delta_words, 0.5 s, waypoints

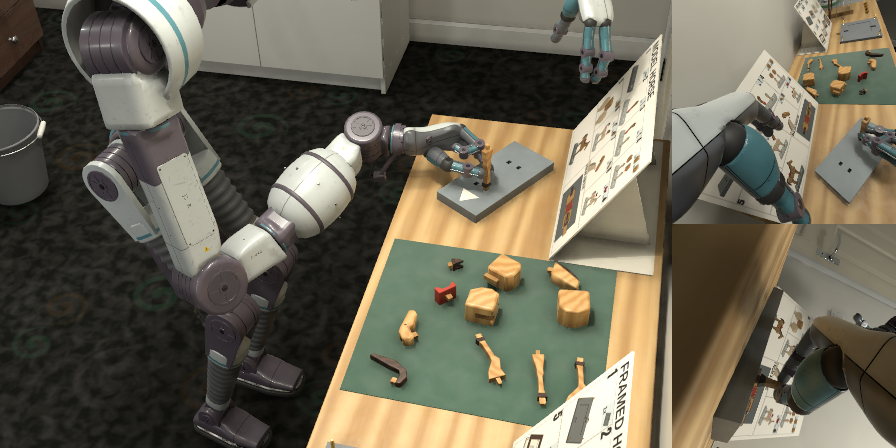R 208 1221 1531, 68 14 -72, 74 -13 66, 0, tips 22 46 153, 24 70 155, 9 56 79. L 398 1042 1650, -23 97 -1, -29 -6 96, 119, tips 21 14 152, 30 -130 154, 6 -130 154. Camera 1290, -5 66 75, 100 7 0

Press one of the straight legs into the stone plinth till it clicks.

R down 6 open 1t501506498i501494498m500500500 L right 0t500500500
